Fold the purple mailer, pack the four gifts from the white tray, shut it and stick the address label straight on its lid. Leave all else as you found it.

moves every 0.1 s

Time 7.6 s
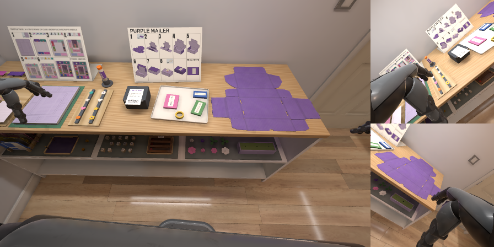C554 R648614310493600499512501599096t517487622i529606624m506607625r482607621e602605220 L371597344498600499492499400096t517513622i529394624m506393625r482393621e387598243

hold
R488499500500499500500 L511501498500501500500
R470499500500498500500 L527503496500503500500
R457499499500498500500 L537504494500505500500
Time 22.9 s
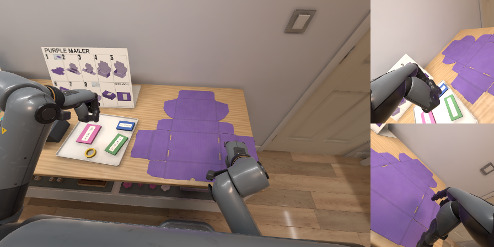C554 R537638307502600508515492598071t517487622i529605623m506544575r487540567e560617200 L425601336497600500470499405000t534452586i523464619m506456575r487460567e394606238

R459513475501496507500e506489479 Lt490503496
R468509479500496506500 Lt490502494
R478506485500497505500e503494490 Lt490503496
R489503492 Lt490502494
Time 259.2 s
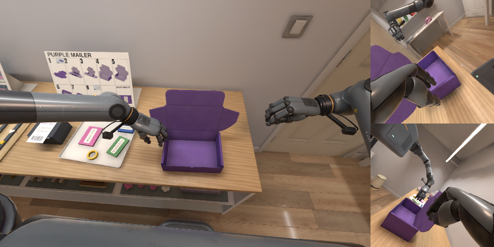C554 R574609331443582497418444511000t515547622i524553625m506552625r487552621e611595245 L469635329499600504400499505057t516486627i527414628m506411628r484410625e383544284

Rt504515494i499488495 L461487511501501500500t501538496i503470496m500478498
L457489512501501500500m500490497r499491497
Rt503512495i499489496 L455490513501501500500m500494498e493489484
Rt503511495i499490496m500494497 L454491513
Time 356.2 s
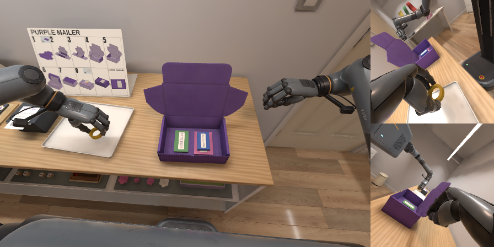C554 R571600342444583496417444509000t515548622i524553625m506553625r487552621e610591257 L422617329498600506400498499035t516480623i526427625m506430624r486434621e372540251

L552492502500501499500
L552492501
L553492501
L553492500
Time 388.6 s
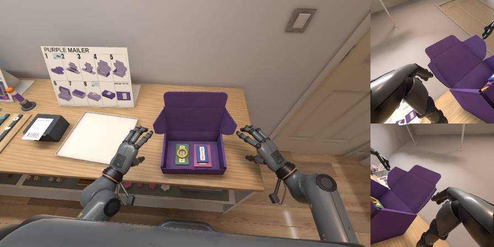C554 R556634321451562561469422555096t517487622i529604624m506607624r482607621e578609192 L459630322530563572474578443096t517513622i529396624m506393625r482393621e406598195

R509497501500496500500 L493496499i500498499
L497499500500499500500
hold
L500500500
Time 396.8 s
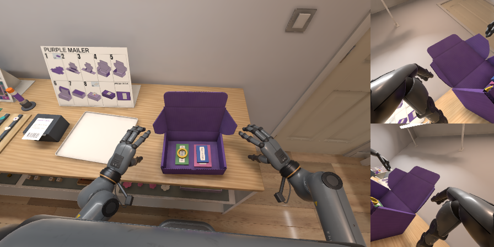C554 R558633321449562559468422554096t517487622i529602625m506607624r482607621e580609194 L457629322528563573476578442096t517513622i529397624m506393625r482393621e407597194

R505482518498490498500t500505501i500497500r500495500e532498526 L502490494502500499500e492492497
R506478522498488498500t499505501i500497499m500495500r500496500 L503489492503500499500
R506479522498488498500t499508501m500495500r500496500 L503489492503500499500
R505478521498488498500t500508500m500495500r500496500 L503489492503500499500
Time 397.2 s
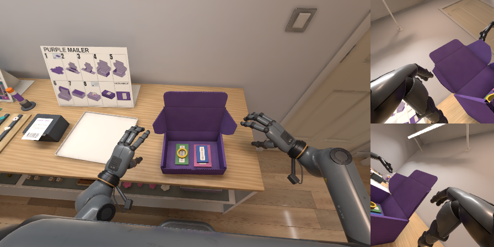C554 R560624329442565549457425550088t517494623i528596625m506601624r483601621e592608206 L458624319529559575477580445096t517513622i529397624m506393625r482393621e404593192

R503476521497487498500t500506500i500497499m500495500r500496500 L504489493503500499500
R498474522498486497500t500505500i499494500m500495500r500495500 L512491495503500499500
R493472525498485497500t500506500i499494500m500495500r500495500 L522493498503499498500
R491471526498485497500t500506500i499494500m500495500r500495500 L527495499503499498500
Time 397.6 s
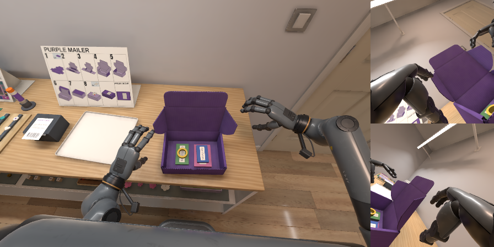C554 R559612340436570532443429541072t517503623i528591624m506594624r483594621e602606225 L465620316530555578480584449096t517513622i529396624m506393625r482393621e407593190

R491470526498485496500t500506500i499494500m500495500r500495500 L528495499503499499500
R490470525498485496500t500506500i499494500m500495500r500495500e511482553 L528495499503499499500
R488471524498485497500t500505500i499494500m500495500r500495500 L528495499503499499500
R478477518499487498500t500505500i499494500m500495500r500495500 L526499504502499499500
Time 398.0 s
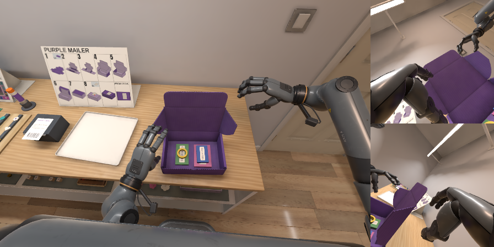C554 R555601349434573516433433530060t517509623i527584624m506588624r484589621e606599248 L475618316529551581481586452096t517513622i529396624m506393625r482393621e417599189

R468484511500489498500t500504500i499494500m500495500r500495500 L524503510501500499500
R462488507500490498500t500504500i500495500m500495500r500495500 L523505513
R461488506500490498500t500504500i500495500m500495500r500495500 L523505513501500499500
R462488506500490498500t500504500i500495500m500495500r500495500 L523506513
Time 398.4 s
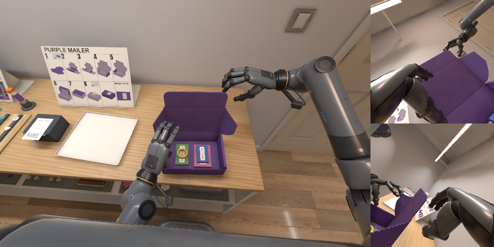C554 R538595353435576504426435517048t517515623i526576624m506581624r484582621e603597262 L487620321529550582483587454096t517513622i529396624m506393625r482393621e428606192

R463487506500489499500t500504500i500495500m500495500r500495500 L523506514501501499500
R463488507500490499500t500503500i500496500m500495500r500495500 L523505514501501500500
R462489506500491498500t500503500i500496500m500495500r500495500e485490529 L522504513501500500500
R463493502500494499500t500503500i500496500m500495500r500495500 L515504511
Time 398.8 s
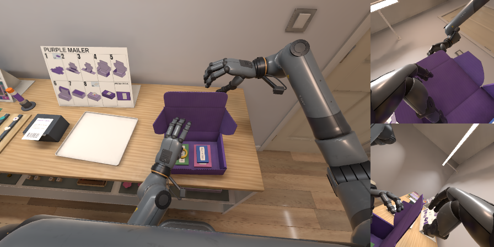C554 R524590355436577495423437507039t517518623i526572624m506576624r485577621e596593274 L496622326529548582483587455096t517513622i529396624m506393625r482393621e437612198

R464498497t500504500i500496500m500495500r500495500 L508504509
R464500495t500504500i500496500m500495500r500495500 L504504508
R464501495t500504500i500496500m500495500r500495500 L503504508
R463501496t500504500i500496500m500495500r500495500 L503504508
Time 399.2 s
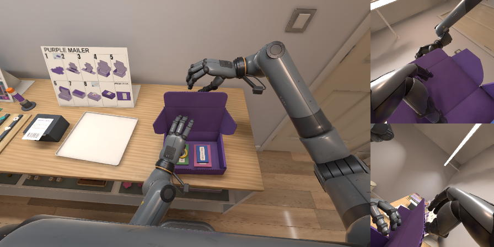C554 R506590354437577494423437506028t517523623i525566624m506569624r485570621e591595279 L498624331529548582483588455096t517513622i529396624m506393625r482393621e440614202

R466501496t500504500i500496500m500495500r500495500 L504504508
R479500497t500504500i500496500m500495500r500495500
Rt500504500i500496500m500495500r500495500 L501501501
Rt500504500i500496500m500495500r500495500
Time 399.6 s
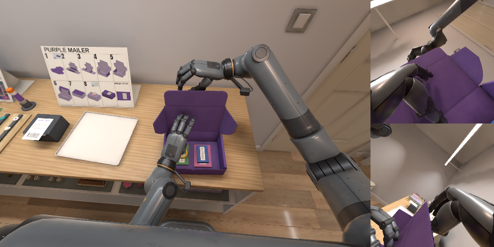C554 R499590353437577494423437506018t517527624i525561625m506562625r486563621e587596280 L499625333530548582483588455096t517513622i529396624m506393625r482393621e441615204

R501500500t500504500i500496500m500495500r500495500
Rt499504500i500495500m500495500r500495500
Rt499504500i500495500m500495500r500495500
Rt500505500i500495500m500495500r500494500
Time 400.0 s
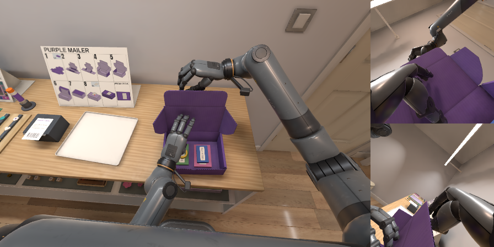C554 R499591353436577494423437506007t517532624i524555625m506556625r487557621e587596280 L499625333530548582483588455096t517513622i529396624m506393625r482393621e441615204

Rt500505500i500495500m500495500r501494500
Rt500505500m500496500
Rt500505500
Rt500505500
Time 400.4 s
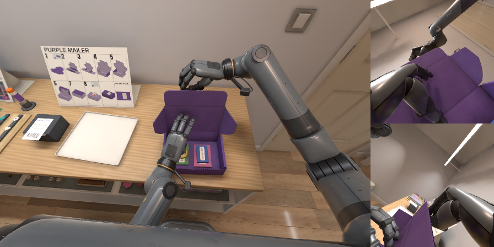C554 R499590353436577494423437506000t517538624i524552625m506552625r487552621e587596280 L499625333529548582483588455096t517513622i529396624m506393625r482393621e441615204

R500500498t500505500 L499499501
R500500495t501507497i500495498m500497499 L499498503
R500500492t502518492i499489495m500494497 L499498503
R500500490t504526487i499484492m500492495e507500495
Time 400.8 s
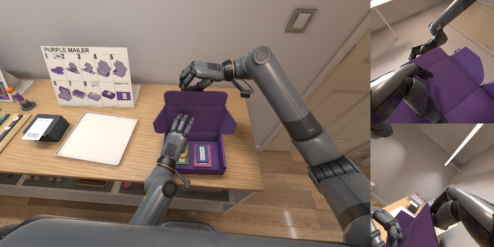C554 R499590351436577494423437506000t516541623i524551624m506550624r487552621e588596279 L499625333530548582483588455096t517513622i529396624m506393625r482393622e441616204

R500500490t505529485i499482491m500492495 Lr500500499
R500500490 L500500501
R500501490 Lr500499499
R500501490
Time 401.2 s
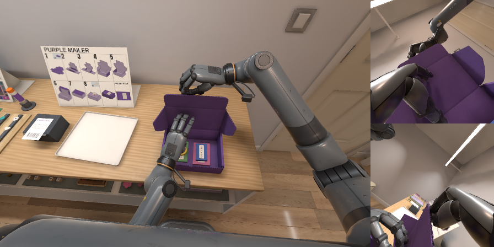C554 R499591346436577494423437506000t516544622i524551624m506550624r487552621e591597276 L499624334529548583483588455096t517513622i529396624m506393625r482394621e441616204

R500502491t505526487
R500502491
R500501492 Lr500498500
Rm500492496 Lr500497500
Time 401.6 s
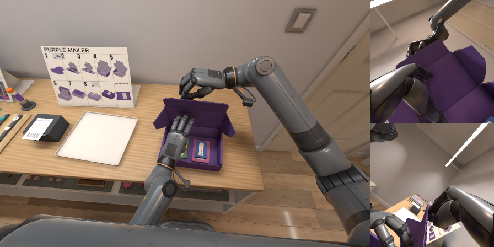C554 R499591343436577494423437506000t515544622i524551624m506550624r487552621e592598273 L499624334529548583483588455096t517513622i529396624m506393625r482395621e441616204

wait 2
Lr500497499
hold
Lr500496499
hold
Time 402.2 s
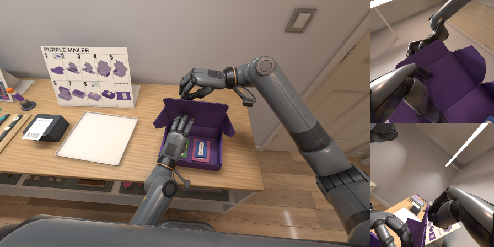C554 R499591343436577494423437506000t515545622i524551624m506550624r487552621e592598273 L499625334529548583483588455096t517513622i529396624m506393625r482394622e441616204

hold
Lr500496498
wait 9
Lr500497500
hold
hold
hold
hold
hold
Lr500497498
hold
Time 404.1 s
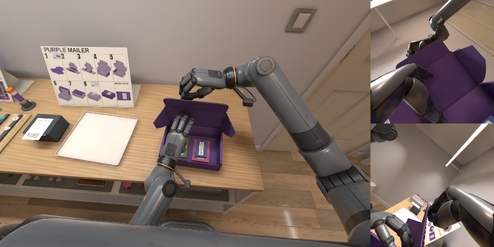C554 R499591343436577494423437506000t515545622i524551624m506550624r487552621e592598273 L499624334529548583483588455096t517513622i529396624m506393625r482393621e441616204

hold
hold
hold
Lr500498500
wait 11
Lr500499500
hold
hold
hold
Lr500498499
hold
hold
hold
hold
hold
hold
hold
Lr500499500
hold
hold
hold
hold
hold
hold
hold
Lr500499499
hold
hold
hold
Lr500499500
hold
hold
Lr500499500
hold
hold
Lr500499500
hold
hold
hold
hold
hold
hold
hold
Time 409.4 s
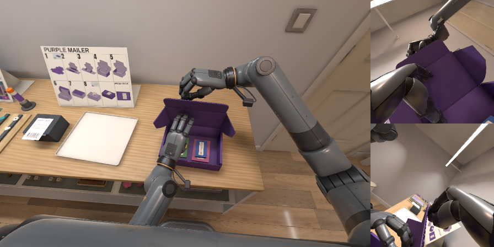C554 R499591343436577494423437506000t515545622i524551624m506550624r487552621e592598273 L499624334529548583483588455096t517513622i529396624m506393625r482393621e441616204

R500502496 L500500500501500500500
R500504492 L500501501
R500505489 L500501501501500499500
R500505488 L500501501
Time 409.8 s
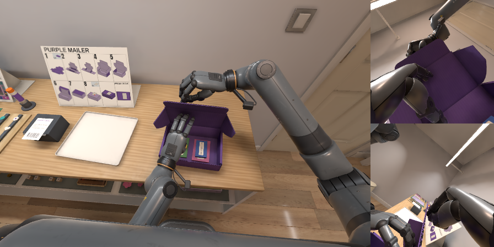C554 R499592341436577494423437506000t515545622i524551624m506550624r487552621e593599271 L499625333529547583483588456096t517513622i529396624m506393625r482394621e440616205

R500506489 L500501502501500499500
R499507490 L500502503502501499500
R498509490 L500502504503501499500r500496499
R498509491 L500502504503500499500r500495499
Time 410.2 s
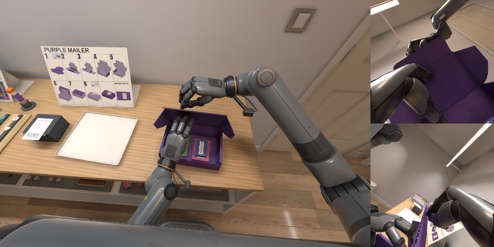C554 R499595337436577495423436506000t515545622i524551624m506550624r487552621e594601268 L499625334530543585485590460096t517513622i529396624m506393625r482396622e435617208

R498509491 L501502504503500499500r499494499
R499509492 L501502503503501499500r499494498
R499510493 L501502503502501498500r499494498
R499510494 L500502503502500499500
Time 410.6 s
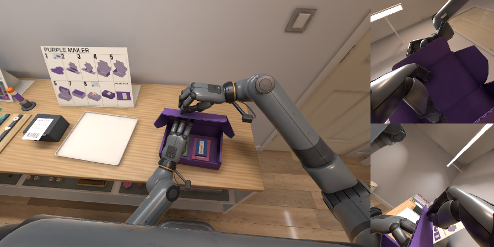C554 R498598334436577494423436506000t515545622i524551624m506550624r487552621e595602265 L499626334531538587486592464096t517513622i529396624m506393625r482394621e431618213

R499507495i498482492m500490496r500497500 Lr499494498
Rt505520490i499483493m500491496r500495500
Rt504515494i499486495m500492497
Rt504512495i499490495m500495497r500502500
